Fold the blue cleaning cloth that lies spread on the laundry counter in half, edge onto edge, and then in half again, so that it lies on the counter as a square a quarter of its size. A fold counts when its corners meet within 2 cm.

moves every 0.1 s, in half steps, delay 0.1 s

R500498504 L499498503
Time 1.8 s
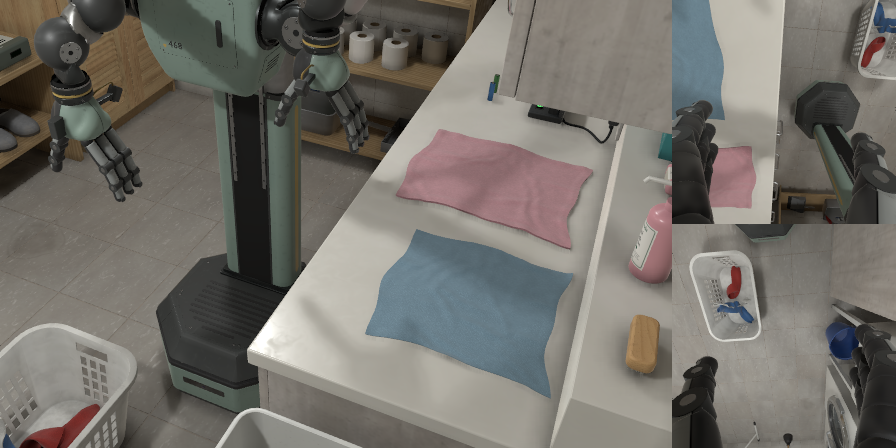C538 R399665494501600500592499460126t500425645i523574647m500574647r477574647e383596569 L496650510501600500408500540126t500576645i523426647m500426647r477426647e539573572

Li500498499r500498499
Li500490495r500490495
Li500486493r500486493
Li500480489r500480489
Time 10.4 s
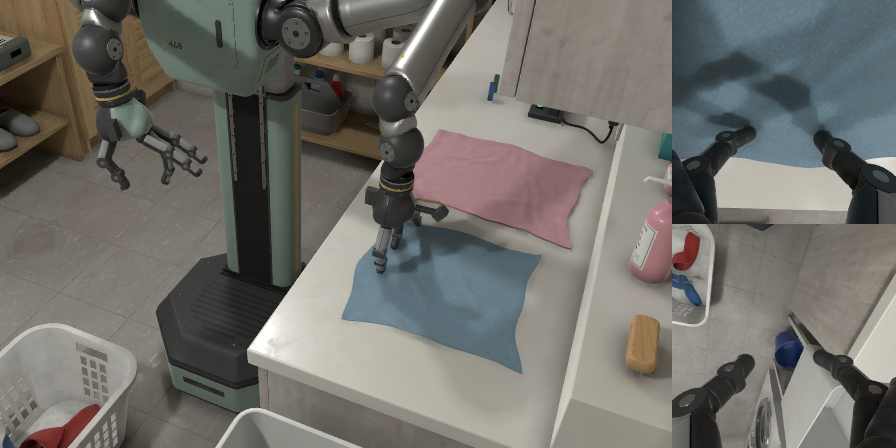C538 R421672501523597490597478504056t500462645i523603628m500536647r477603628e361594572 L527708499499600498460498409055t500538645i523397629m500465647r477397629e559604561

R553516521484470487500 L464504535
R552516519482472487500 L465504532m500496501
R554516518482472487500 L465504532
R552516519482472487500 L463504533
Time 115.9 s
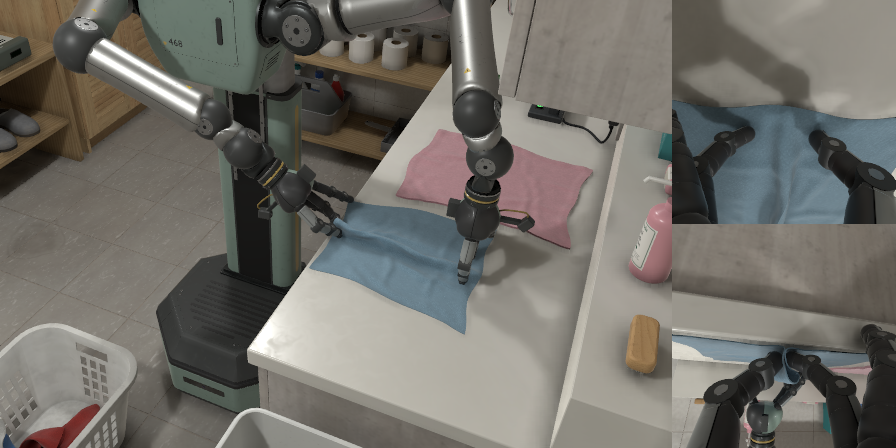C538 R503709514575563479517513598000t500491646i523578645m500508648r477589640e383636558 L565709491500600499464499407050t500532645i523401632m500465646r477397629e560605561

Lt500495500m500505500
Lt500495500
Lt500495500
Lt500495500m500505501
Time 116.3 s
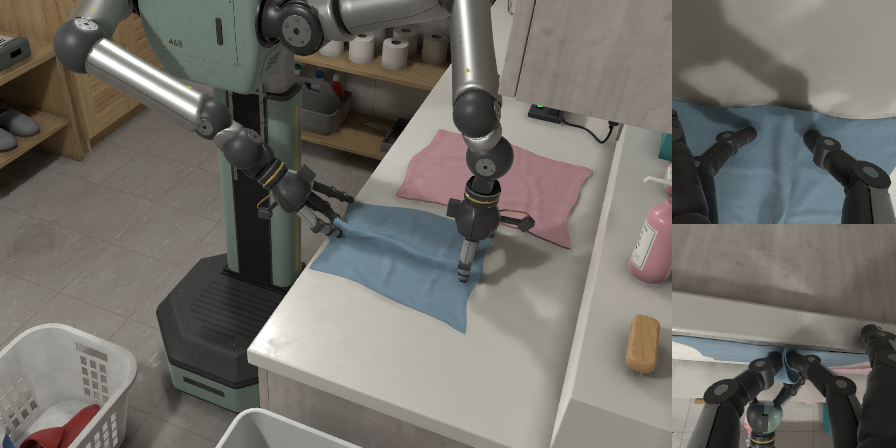C538 R503709514575563479517513598000t500491646i523578645m500508648r477589640e383636558 L565709491500600499464499407042t500527645i523401632m500467646r477397629e560605561

L497504503t500495500
Lt500495500m500504501
Lt500495500m500504501
Lt500495500m500505500
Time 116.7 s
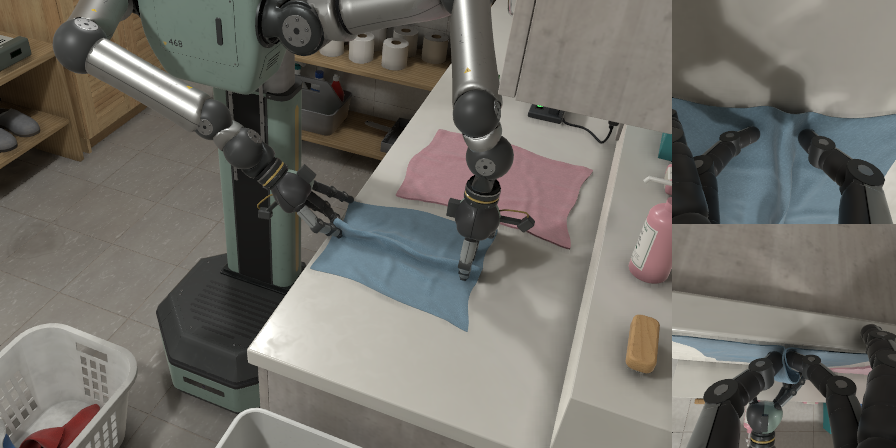C538 R503709514575563479517513598000t500491646i523578645m500508648r477589640e383636557 L565709491500600499464499407035t500522645i523401632m500469646r477397629e560605561

Lt500495500
Lt500495500m500505500
Lt500495500m500504501
Lt500495500m500504501
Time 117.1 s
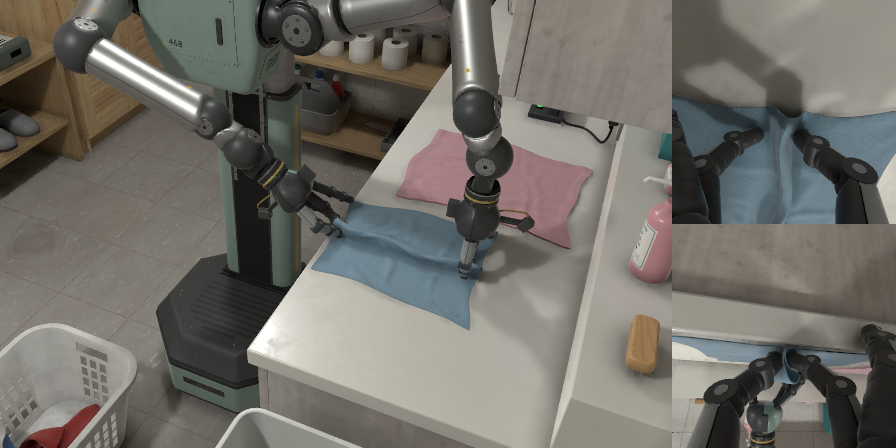C538 R503709514575563479517513598000t500491646i523578645m500508648r477589640e383636558 L565709490499600498464498407025t500516645i523401632m500474646r477397629e560605561

Lt500495500m500504501
Lt500495500m500504500
Lt500495500m500504500
Lt500495500m500504500
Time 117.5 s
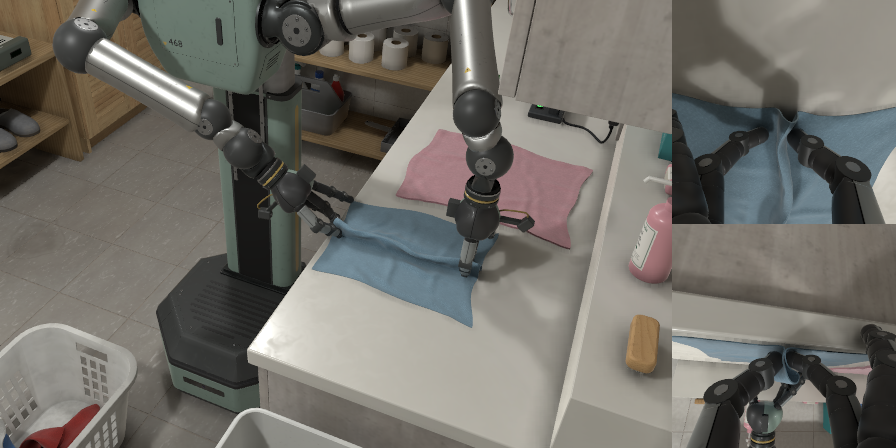C538 R503709514575563479517513598000t500491646i523578645m500508648r477589640e383636558 L565709490499600498464498407014t500511645i523401632m500479646r477397629e560605561

Lt500496500m500504501
Lt500496500m500503501
Lt500496501m500503501
Lt500496500m500504500
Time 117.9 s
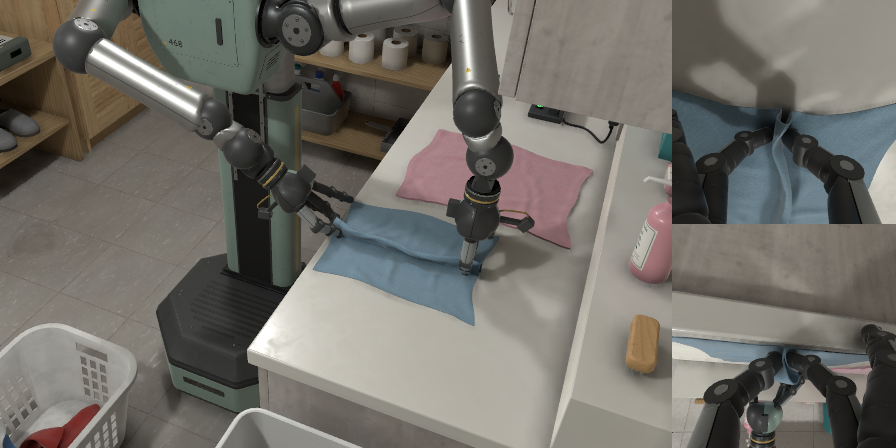C538 R503709514575563479517513598000t500491646i523578645m500508648r477589640e383636558 L565709490499600498464498407005t500506644i523401632m500483646r477397629e560605561

Lt500496500m500504500
Lm500504500
Lt500501500
Lt500499500m500501500
Lt500491496i500498498m500513495r500503502
Lt500483491i500501501m500524488r500505504
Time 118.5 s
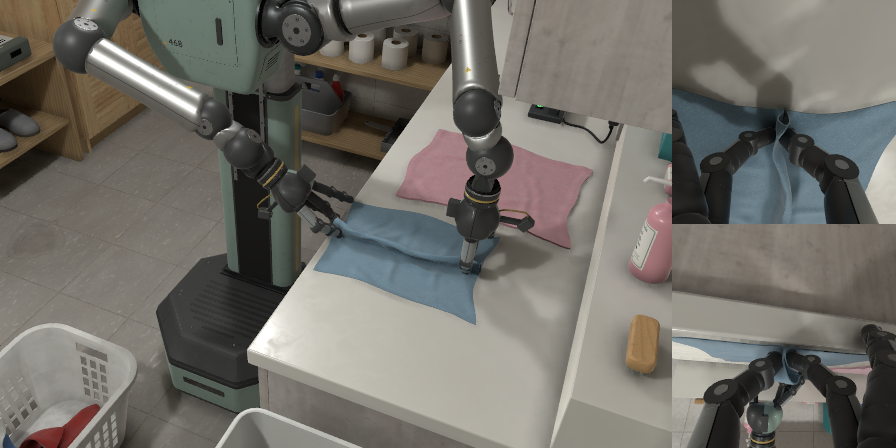C538 R503709514575563479517513598000t500491646i523578645m500508648r477589640e383636557 L565708490499600498464498407000t500504645i523401632m500486646r477398629e560605561

Lt500478487i500504503m500532482r500506505
Lt500479487i500506504r500506505
Li500506505r500506505
Li500507504r500507505
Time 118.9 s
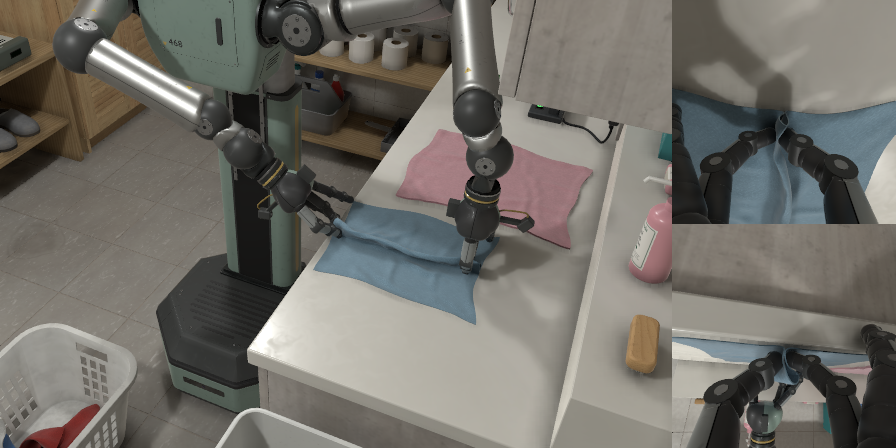C538 R503709514575563479517513598000t500491646i523578645m500508648r477589640e383636557 L565709490499600498464498407000t500503645i523407637m500486646r477405635e560605561

Li500507504r500507504
Li500507504r500507504
Li500507504r500507504
Li500507504r500506503
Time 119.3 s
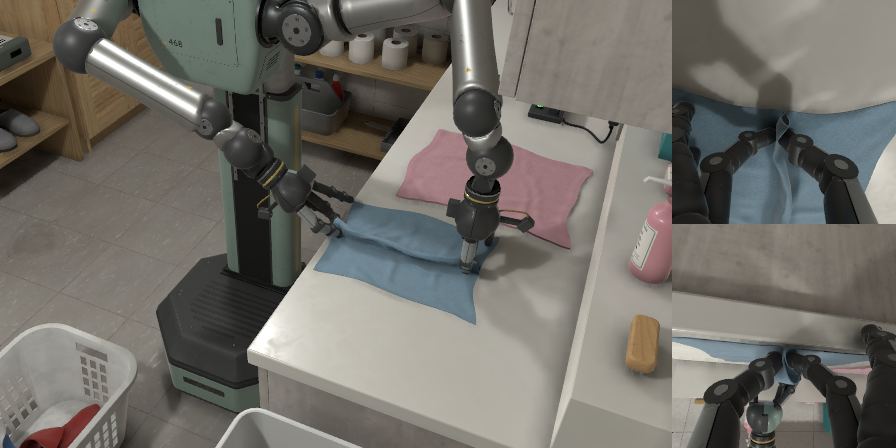C538 R503709514575563479517513598000t500491646i523578645m500508648r477589640e383636558 L565709490499600498464498407000t500503645i523415642m500486646r477413640e560605561

Lr500506503
Li500504502r500505503
Lr500504502
Lr500504502
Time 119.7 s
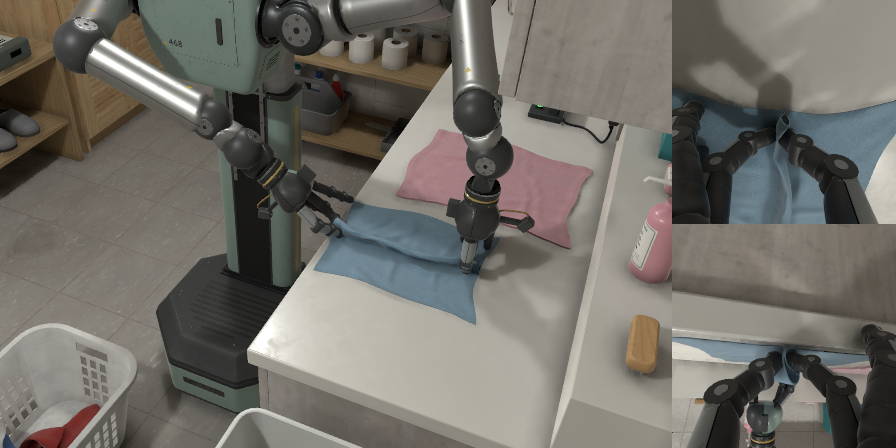C538 R503709514575563479517513598000t500491646i523578645m500508648r477589640e383636558 L565709490499600498464498407000t500503645i523420645m500486646r477420644e560605561

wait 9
L500502504
R499496503 L500498504
R499492503 L500492504
R499486503 L498484505
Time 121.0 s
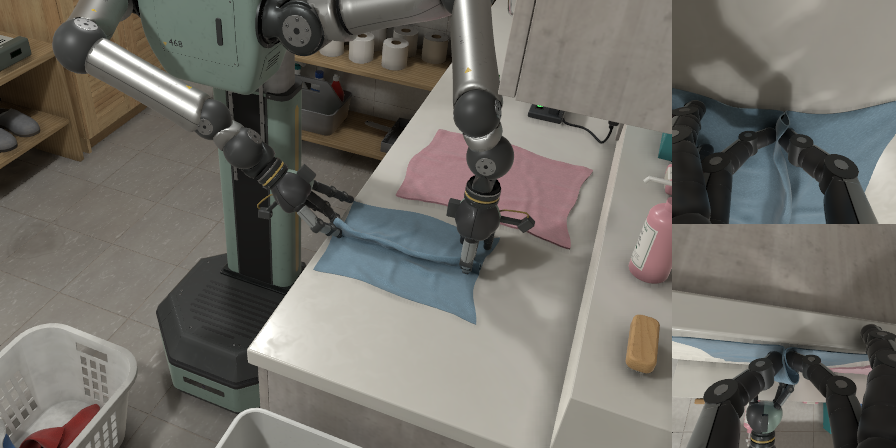C538 R503708514575563479517513598000t500491646i523578645m500508648r477589640e383636558 L565708490499600498464498407000t500503645i523421645m500486646r477422645e560605561

R499486503 L497482503i500501500
hold
R499496503 Li500501500
hold
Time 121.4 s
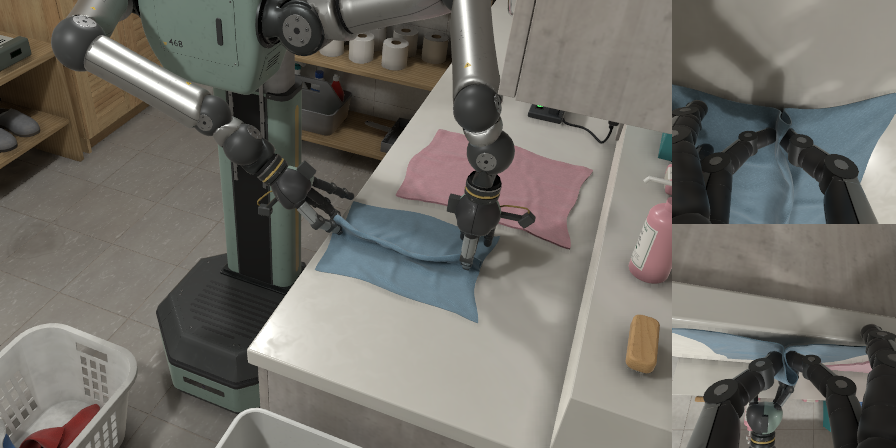C538 R503706514575563479517513598000t500491646i523578645m500508648r477589640e383635558 L565706490499600498464498407000t500503645i523422645m500486646r477422645e560604562

R499498503
hold
L500496504
hold
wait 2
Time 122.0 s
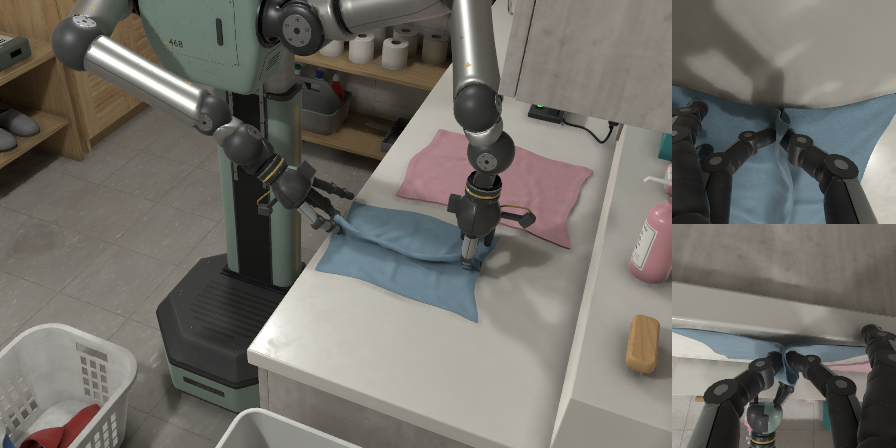C538 R503707514575563479517513598000t500491646i523578645m500508648r477589640e383635558 L565706491499600498464498407000t500503645i523423645m500486646r477422645e560604562

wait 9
R500480506501502497500 L500480506
R502462512502506495500e496480501 L502460510
R503446520504510492500e490478502 L503444514502502499500
R507434525505514492500e490480502 L507434519502504499500
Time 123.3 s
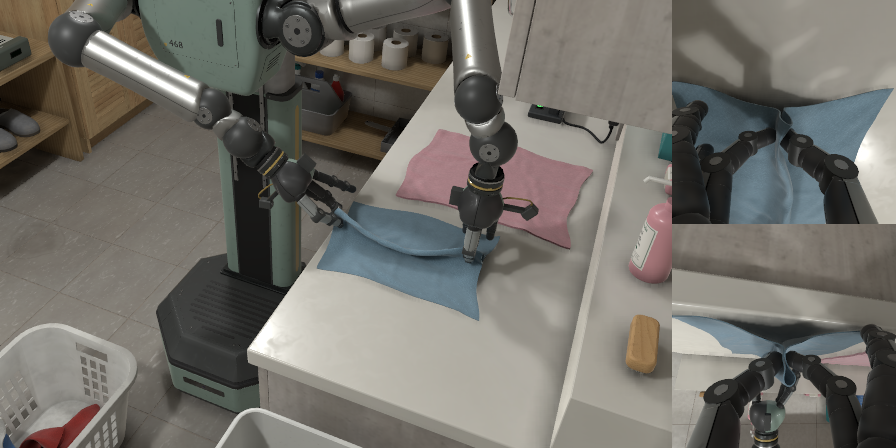C538 R504700516576561477521511597000t500491646i523578645m500508648r477589640e381631558 L566700492499600499463499407000t500503645i523423645m500486646r477422645e558600564

R510430526505514492500e494476502 L510430522
R511436530505514492500r500499500e499476503 L512434526502502499500
R514440537505514492500 L516438530
R516442543505514492500r500499500 L520440535502502499500
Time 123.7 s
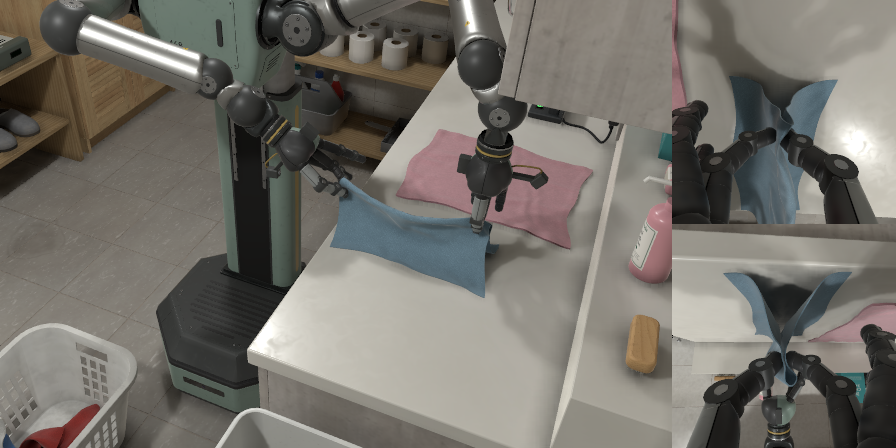C538 R506685522577557471532505595000t500491646i523578645m500508648r477588641e379626558 L569685497500600500462500408000t500503645i523423645m500486646r477422645e556592570

R517448547504514494500r500496502 L521446544
R519454551502512495500r500494503 L521452545500502500500
R517466545502508495500r500494503 L517464541500502500500
R513476534r500495503 L512476532
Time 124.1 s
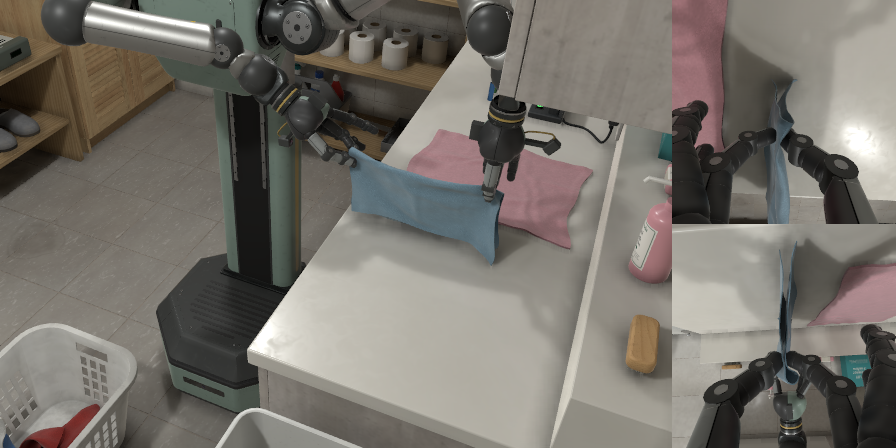C538 R511676532576554466541501591000t500491646i523578645m500508648r477583643e381622559 L573675505500600500460500408000t500503645i523423645m500486646r477422645e554586578

R506486517501502497500r500495502 L506488517
hold
hold
hold
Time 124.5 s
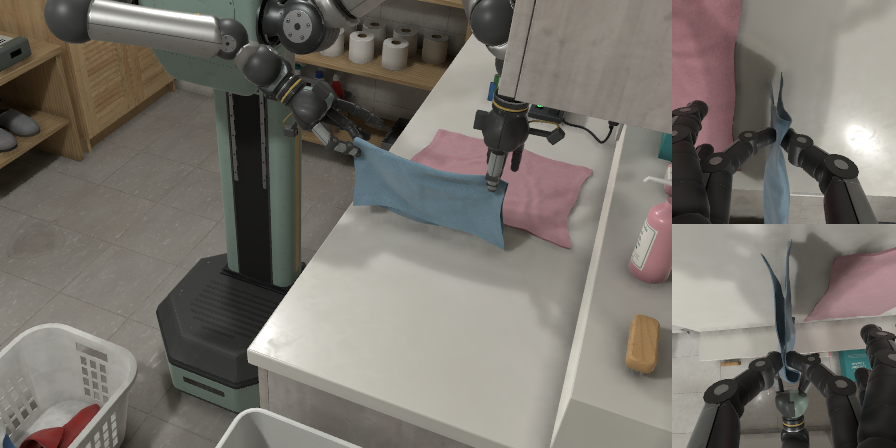C538 R512674533577554465541500591000t500491646i523578645m500508648r477578645e382622559 L574674507500600500460500408000t500503645i523423645m500486646r477422645e554585579

hold
hold
hold
hold
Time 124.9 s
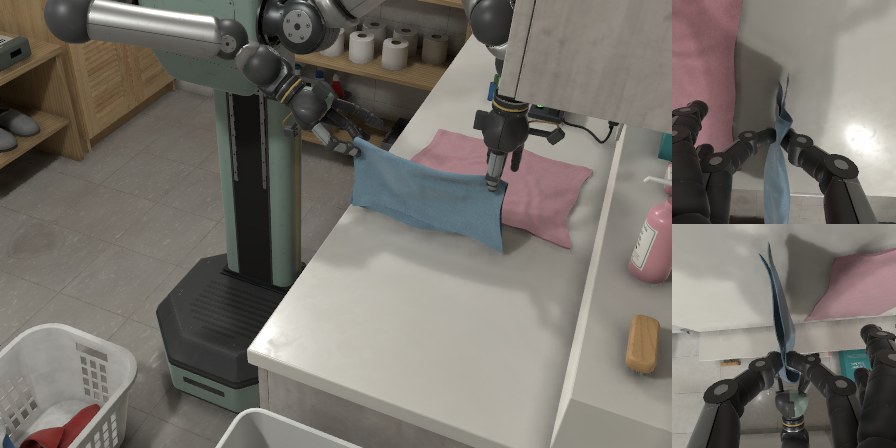C538 R512674534577554465541500591000t500491646i523578645m500508648r477578645e382622559 L574674507500600500460500408000t500503645i523423645m500486646r477422645e554585579

hold
hold
hold
hold
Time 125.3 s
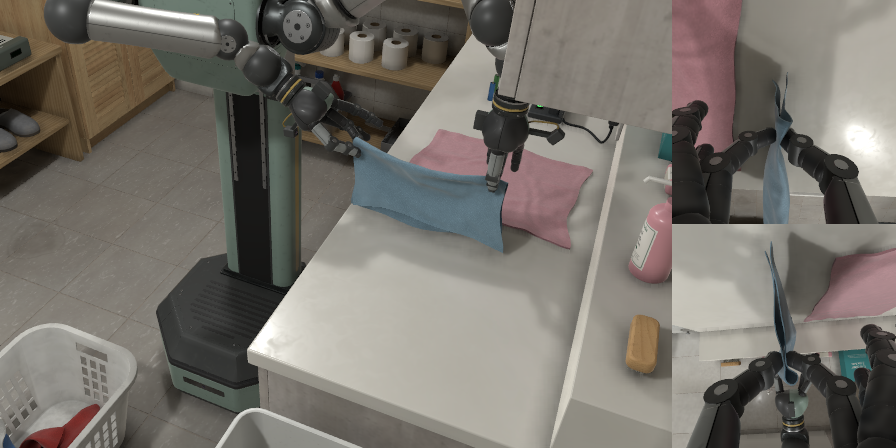C538 R512674533577554465541500591000t500491646i523578645m500508648r477578645e382622559 L574674507500600500460500408000t500503645i523423645m500486646r477422645e554585579

hold
hold
hold
hold
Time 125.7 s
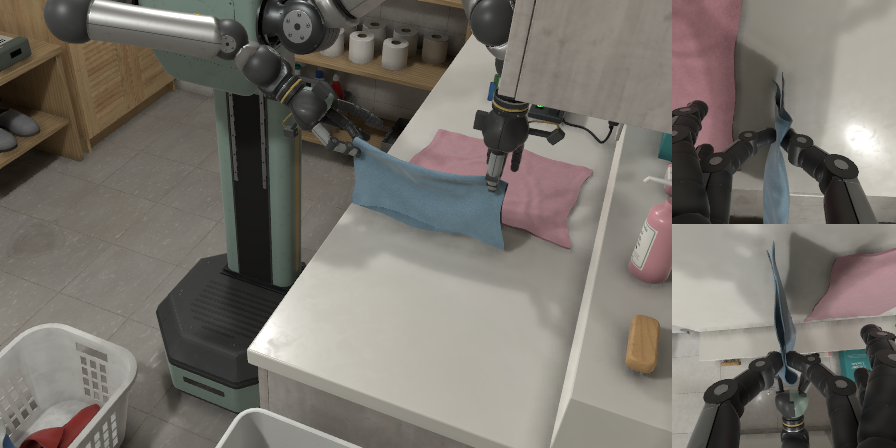C538 R512674533577554465541500591000t500491646i523578645m500508648r477578645e382622559 L574674507500600500460500408000t500503645i523423645m500486646r477422645e554585579

hold
hold
hold
hold
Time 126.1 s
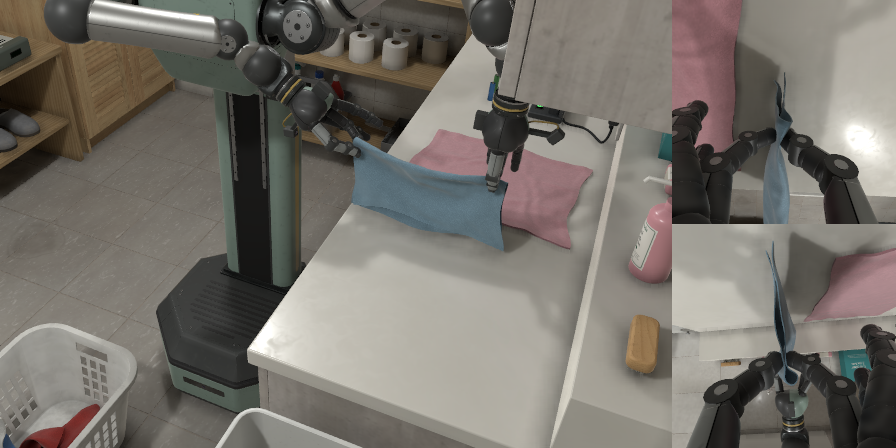C538 R512674533577554465541500591000t500491646i523578645m500508648r477578645e382622559 L574674507500600500460500408000t500503645i523423645m500486646r477422645e554585579

hold
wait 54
R494508489500502500500 L493504488
R486516473 L486514473
R480522458502502499500e490514497 L480522458502502499500
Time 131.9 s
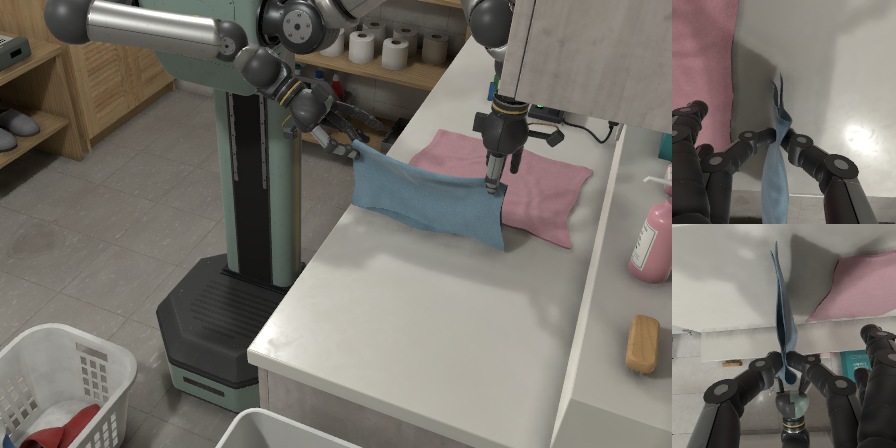C538 R510676531576554465542500591000t500491646i523578645m500508648r477578645e381623559 L573675504500600500460500408000t500503645i523423645m500486646r477422645e554586576

R480526452504502499500e490516497 L477526451504502499500
R479528450504504499500 L477528449503500497500
R477526451504504499500 L477528451503498497500
R478528453503504497500 L478530453504500499500
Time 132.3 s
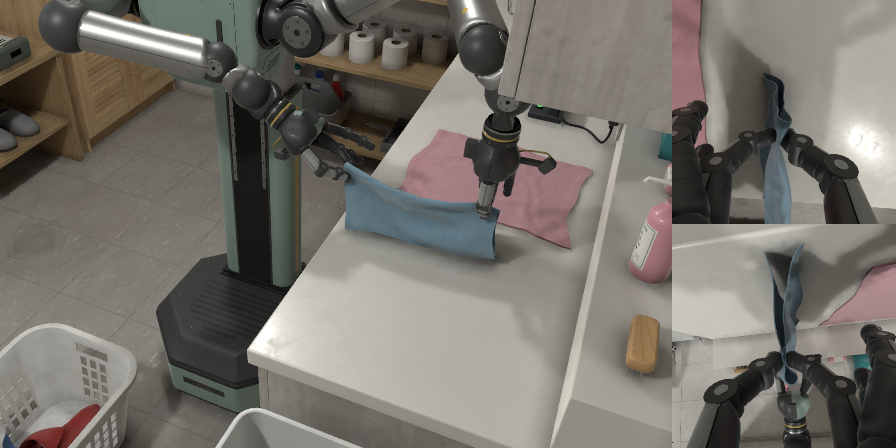C538 R506682520576554464544497590000t500491646i523578645m500508648r477578645e378626558 L569681494501600503460503409000t500503645i523423645m500486646r477422645e552588566

R478530453505506496500 L479530455506500498500
R481532454507508497500 L476532453505500496500
R481534454507508497500 L478534453505500496500
R480536458507508495500 L479536456507500497500
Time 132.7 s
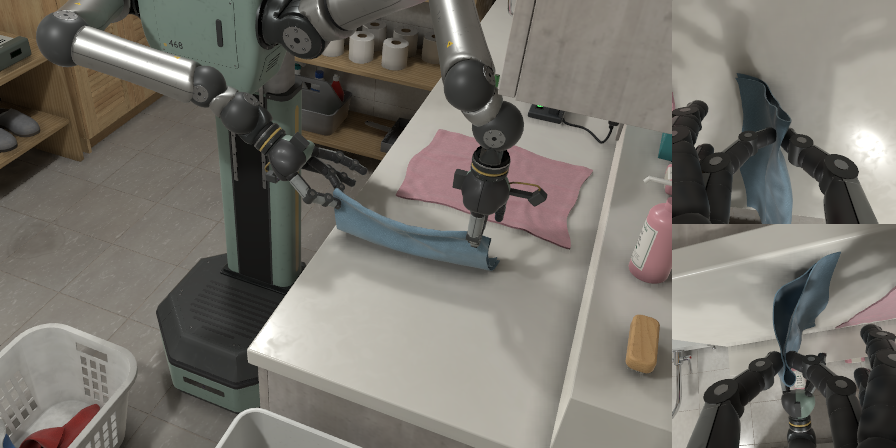C538 R501690508576554463549491587000t500491646i523578645m500508648r477578645e376634558 L564690482504600508460509409000t500503645i523423645m500486646r477422645e544594548

R479536456509510495500e502530499 L479538456509500497500
R482538458511510494500e506528500 L479538455511500494500
R482538458512512493500 L479538456511500494500
R482538458514514493500 L479538456512500493500
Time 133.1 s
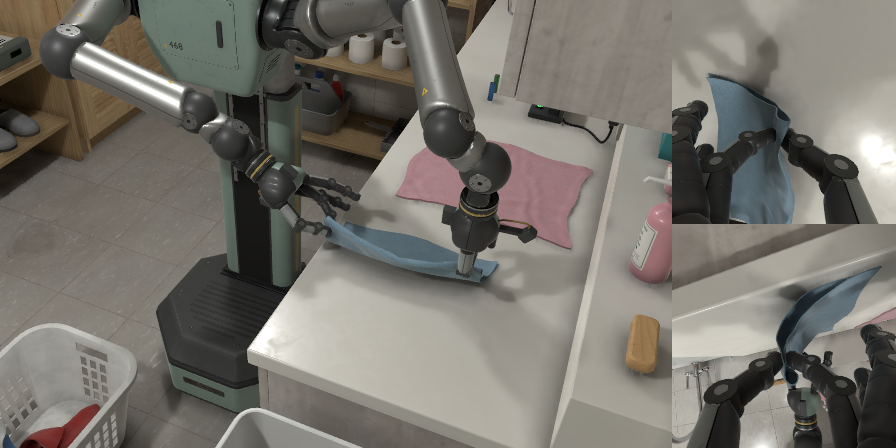C538 R497699498575554462555482582000t500491646i523578645m500508648r477578645e376641558 L560699471507598517461519410000t500503645i523423645m500486646r477422645e531602531

R480536458514514493500 L480538458515500494500
R482528464511512494500 L480532463513502495500
R488520473509510495500 L483524472509502495500
R493508488506506498500 L491510488
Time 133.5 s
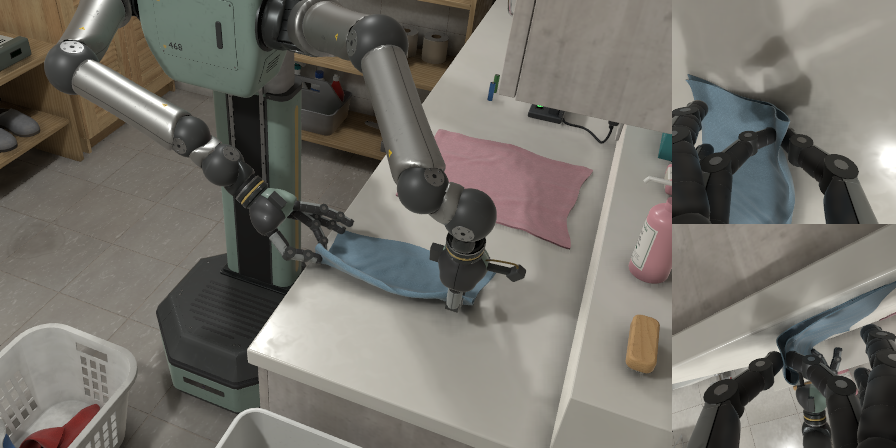C538 R494706490574554460560473575000t500491646i523578645m500508648r477578645e377647558 L556705463511596526461529412000t500503644i523423645m500486646r477422645e518614520

R497500499 L498500501
hold
hold
hold
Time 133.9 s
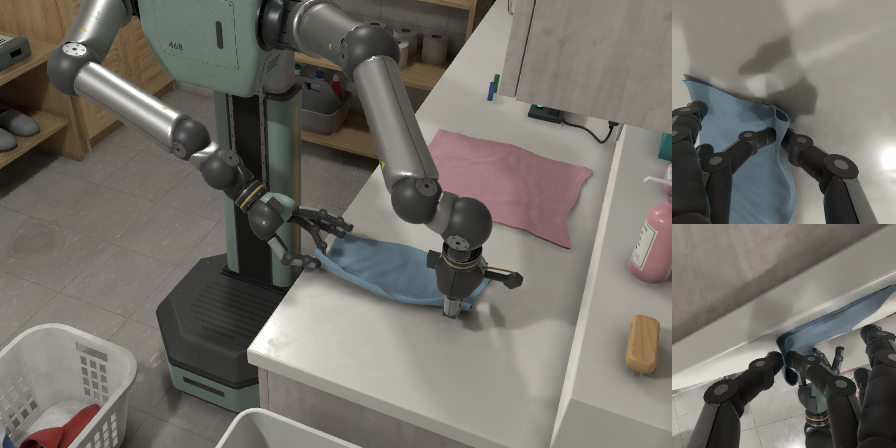C538 R494706489574554460561471574000t500491646i523578645m500508648r477578645e378648558 L556706462512596527461529413000t500503644i523423645m500486646r477422645e515618517

hold
L498498505
hold
hold
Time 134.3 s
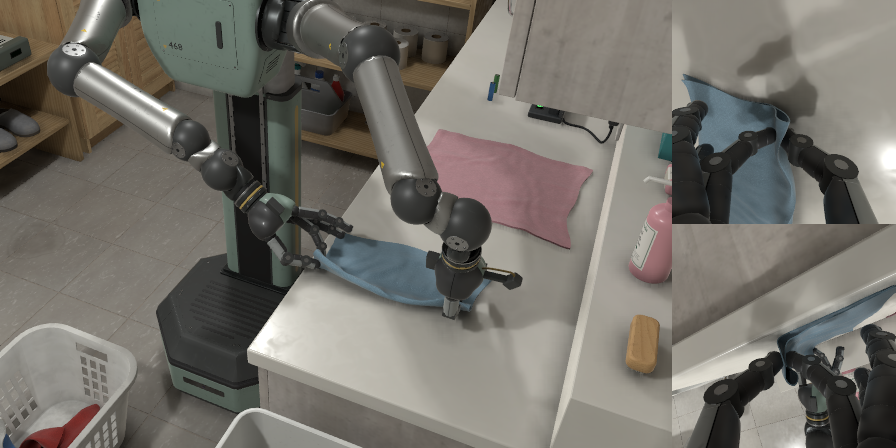C538 R494706489574554460561471574000t500491646i523578645m500508648r477578645e378648558 L556707462512596527461529413000t500503644i523423645m500486646r477422645e515618517

hold
hold
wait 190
R503494503499502498500 L496496489500508500500e486512490
R510492503500506496500 L491496471500516500500e477508489
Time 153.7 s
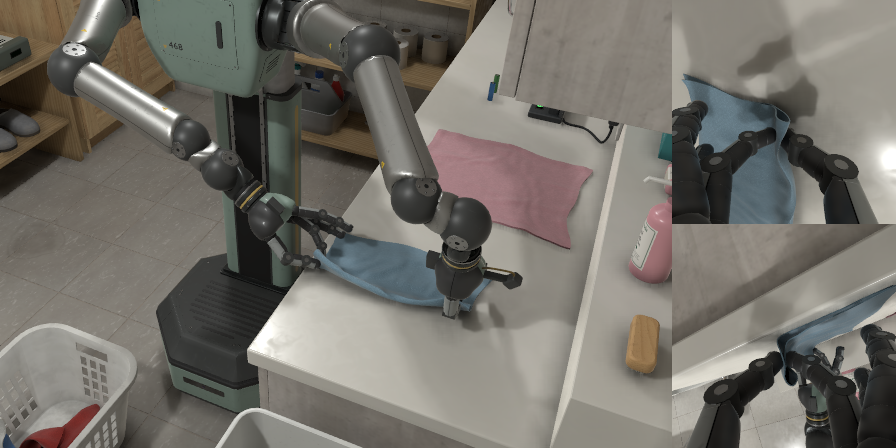C538 R494706489574554459562471573000t500491646i523578645m500508648r477578645e378648558 L555706461513596526459529413000t500503644i523423645m500486646r477422645e514618517

R515492505500506494500 L485498459497524499500e473502491
R515492505500508494500 L481498456495528498500e473504491
R515488505500508494500 L474494452493532498500e474500493
R515488507500508494500 L467494452489534500500e476498494
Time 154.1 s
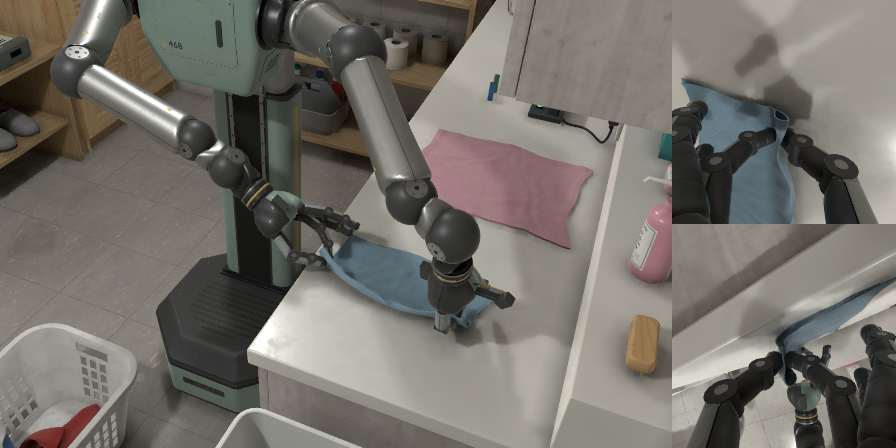C538 R497705489574551455564468570000t500491646i523578645m500508648r477578645e379650558 L552706450518596521443528423000t500503644i523423645m500486646r477422645e508617515

R514488508500508494500 L460496455487534500500e484502497
R509490507500506494500 L455496459485536501500e487508494
R507492506502506493500 L447496462485536501500e492512495
R502494506504508494500 L443496468487534500500e492510495
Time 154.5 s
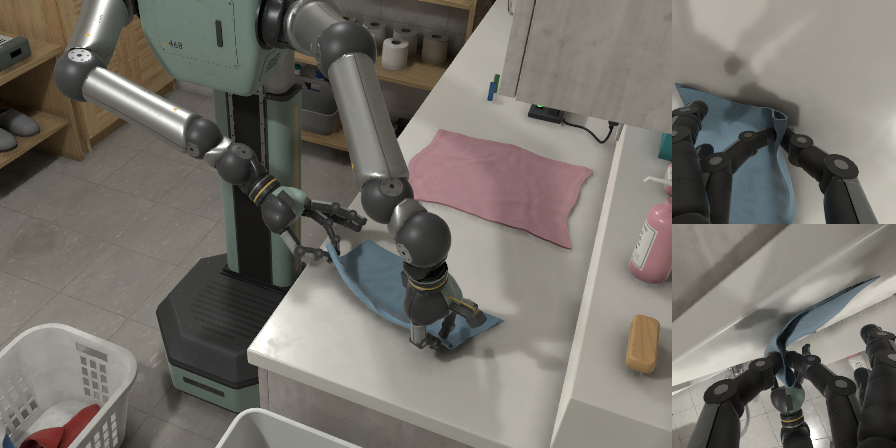C538 R500703490574547452566465566000t500491646i523578645m500508648r477578645e380652558 L542706440521597507424521439000t500503645i523423645m500486646r477422645e505616515

R503496507504508494500 L439496467490534502500e488508496
R501498508507508495500 L436494471492534501500e489508498
R499498509509510495500 L432496478492536501500e490502497
R500496513508512493500 L429496486493536503500e494490500
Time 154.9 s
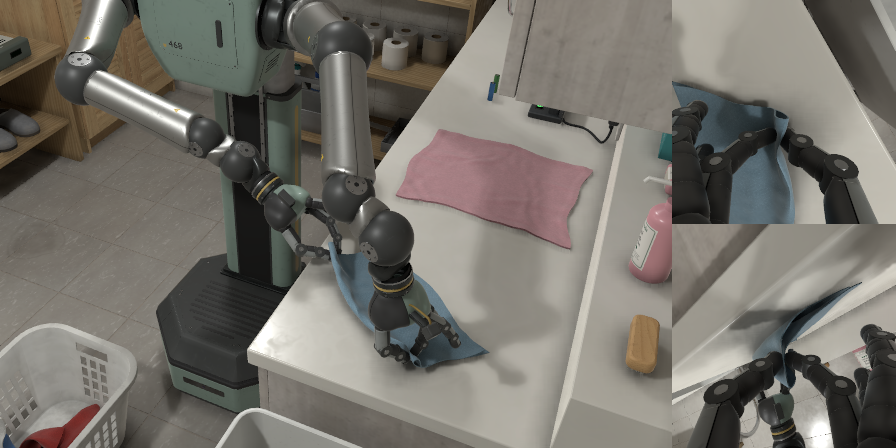C538 R500703491572547449569459560000t500491646i523578645m500508648r477578645e380654559 L528706433521598494410517460000t500503645i523423645m500486646r477422645e503615515

R503498520508512493500 L426496496496536501500e493488503
R505498526510512492500 L423496505498538501500e493486503
R504496533512512491500 L424496520502536499500e495484504
R505498541512514493500 L423498535505536496500e496482506
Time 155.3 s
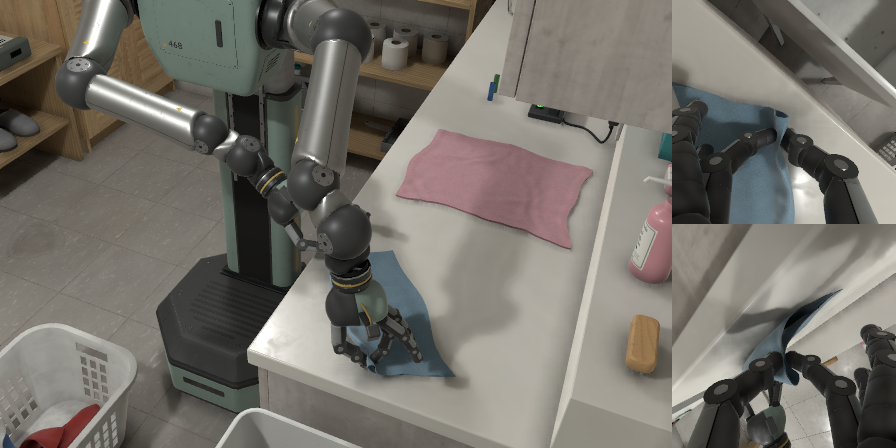C538 R501703495570547446571451551000t500491646i523578645m500508648r477578645e380656559 L514706432518598488403516483000t500503645i523423645m500486646r477422645e503611516

R506500551512514493500 L424498548506534493500e496482506
R508500555512514493500 L429498556510532492500e494484507
R508498555512514493500 L434498563511530489500e493488505
R508498557511512494500 L433498568510530488500e493488505
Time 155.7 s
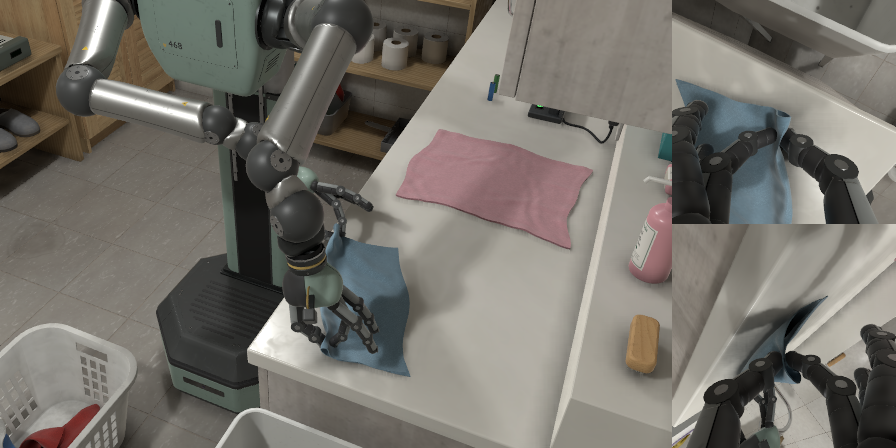C538 R503703507567549444573442536000t500491646i523578645m500508648r477578645e379661560 L496706444521597489403522512000t500503645i523423645m500486646r477422645e503604519

R508500555509510495500 L439500570508530488500e495490504
R509500552509510495500 L441498571507528489500e493488505
R508500544507506497500 L451498563505524492500e493490503
R506498534506502498500 L462498548504518494500e498496501
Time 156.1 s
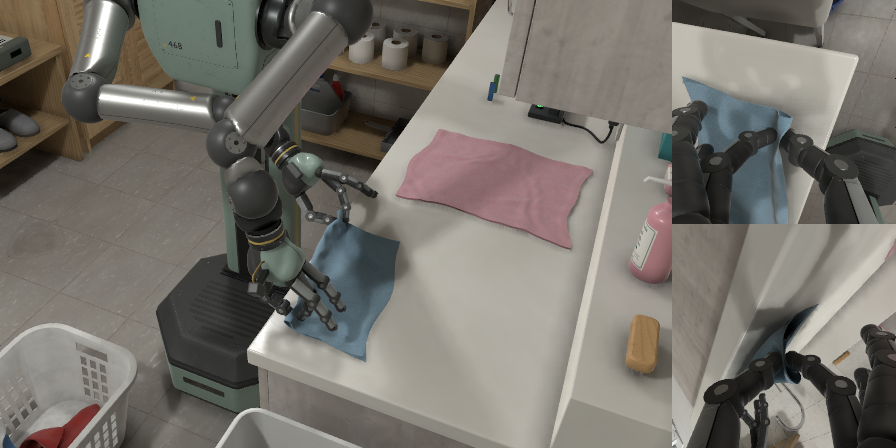C538 R505704518565550442573438528000t500491646i523578645m500508648r477578645e381665562 L484706459527596489410529534000t500503645i523423645m500486646r477422645e503601520

R503498520 L478498532501512497500e502502499
Le502504499
hold
hold
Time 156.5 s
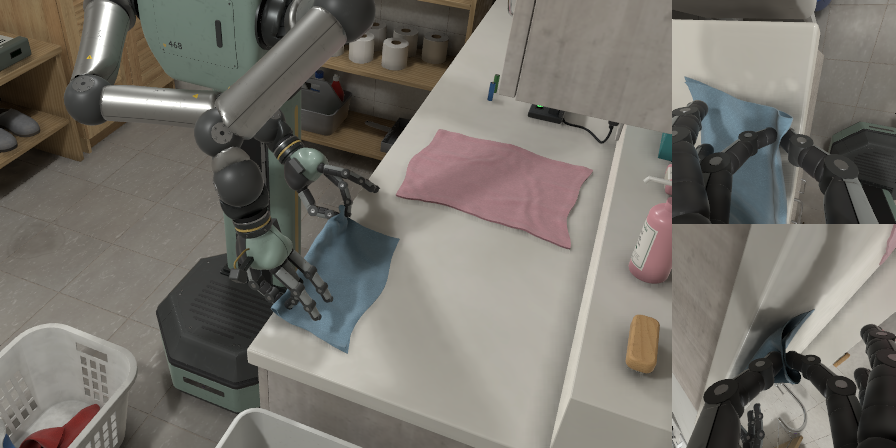C538 R506704520565551443573437527000t500491646i523578645m500508648r477578645e381666562 L481706462527595488413530538000t500503645i523423645m500486646r477422645e504601521

hold
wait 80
Rt500520489i500503498m500469481r500503499 L497498503t500485491i500497499m500526487r500497499
Rt500504495i500513493m500489492r500512494 Lt500506498i500488494m500506496r500487493
Rt500487499i500519488m500511498r500518489 Lt500525500i500479487m500485500r500483490
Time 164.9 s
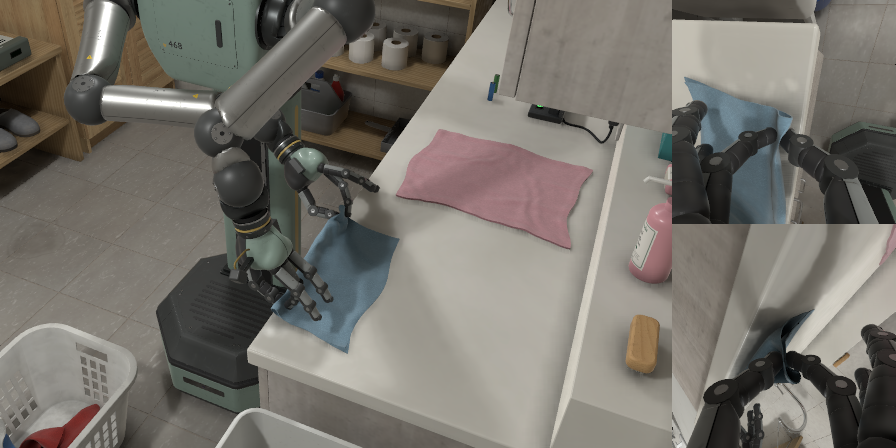C538 R506704520565551443573437527000t500491646i523582643m500508648r477581643e381666562 L481706462527596488413530538000t500504644i523419644m500487646r477418643e504601521

Rt500482499i500517489m500518499r500515491 Lt500530501m500477501r500480487
Rt500480500i500513490m500521500r500513491 Lt500527501i500487491m500476502r500485489
Rt500488500i500508493m500512501r500509493 Lt500519500i500492494m500487501
Rt500495500i500505496m500504500r500506495
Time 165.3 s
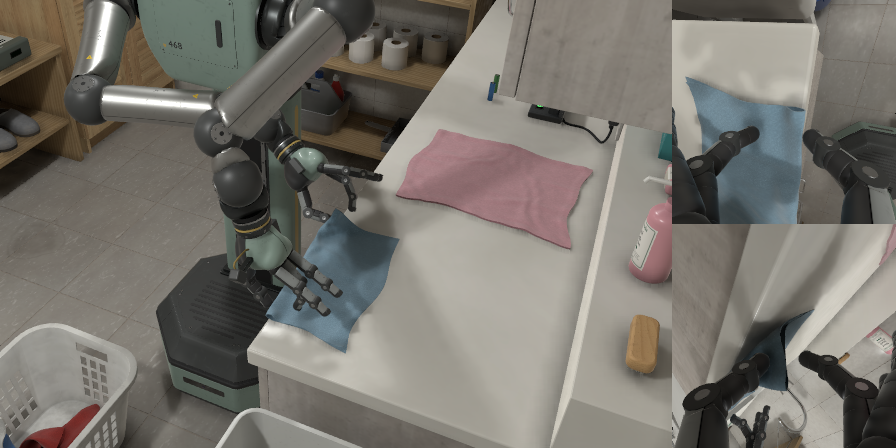C538 R506704520565551443573437527035t500473645i523600631m500526646r477599632e381666562 L481706462527596488413530538050t500532645i523399631m500465647r477399631e504601521

Lt500505500r500498498
Rt500501500 Lr500497497
hold
R497498503 L497496503
R495498504
